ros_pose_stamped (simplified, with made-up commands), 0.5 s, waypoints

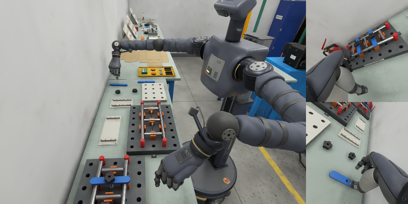R 596 -449 942, 0 1 -100, 37 93 1, 22, tips 15 22 124, 16 73 126, 7 44 75, -10 40 66, -22 39 60. L 552 466 1032, 0 0 -100, -100 0 0, 54, tips 15 0 124, 15 -94 126, 6 -43 74, -10 -40 66, -22 -39 59. Base. Camera 698 717 1504, -25 -78 -57, -95 30 1
right_pose: {position: {x: 0.5960, y: -0.4485, z: 0.9422}, orientation: {x: -0.190, y: -0.982, z: -0.004, w: 0.000}}
right_gripper: {position: 0.0216}
right_thumb: {thumb_x: 0.0150, thumb_y: 0.0216, thumb_z: 0.1242}
right_index: {index_x: 0.0155, index_y: 0.0726, index_z: 0.1257}
right_middle: {middle_x: 0.0066, middle_y: 0.0438, middle_z: 0.0745}
right_ring: {ring_x: -0.0095, ring_y: 0.0401, ring_z: 0.0659}
right_little: {little_x: -0.0216, little_y: 0.0388, little_z: 0.0596}
left_pose: {position: {x: 0.5515, y: 0.4661, z: 1.0324}, orientation: {x: -0.707, y: 0.707, z: -0.001, w: 0.000}}
left_gripper: {position: 0.0543}
left_thumb: {thumb_x: 0.0149, thumb_y: 0.0004, thumb_z: 0.1245}
left_index: {index_x: 0.0149, index_y: -0.0944, index_z: 0.1256}
left_middle: {middle_x: 0.0063, middle_y: -0.0435, middle_z: 0.0744}
left_ring: {ring_x: -0.0099, ring_y: -0.0401, ring_z: 0.0659}
left_little: {little_x: -0.0215, little_y: -0.0394, little_z: 0.0594}
base: {forward: 0.0000, left: 0.0000, turn_left: 0.000}

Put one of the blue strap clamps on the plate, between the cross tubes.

right_pose: {position: {x: 0.5989, y: -0.4594, z: 0.8837}, orientation: {x: -0.173, y: -0.985, z: 0.001, w: 0.001}}
right_gripper: {position: 0.0212}
right_thumb: {thumb_x: 0.0151, thumb_y: 0.0223, thumb_z: 0.1242}
right_index: {index_x: 0.0150, index_y: 0.0716, index_z: 0.1256}
right_middle: {middle_x: 0.0066, middle_y: 0.0438, middle_z: 0.0746}
right_ring: {ring_x: -0.0095, ring_y: 0.0402, ring_z: 0.0660}
right_little: {little_x: -0.0215, little_y: 0.0387, little_z: 0.0596}
left_pose: {position: {x: 0.5515, y: 0.4666, z: 1.0323}, orientation: {x: -0.707, y: 0.707, z: -0.001, w: 0.000}}
left_gripper: {position: 0.0542}
left_thumb: {thumb_x: 0.0149, thumb_y: 0.0003, thumb_z: 0.1245}
left_index: {index_x: 0.0149, index_y: -0.0946, index_z: 0.1256}
left_middle: {middle_x: 0.0064, middle_y: -0.0436, middle_z: 0.0738}
left_ring: {ring_x: -0.0100, ring_y: -0.0401, ring_z: 0.0659}
left_little: {little_x: -0.0212, little_y: -0.0393, little_z: 0.0588}
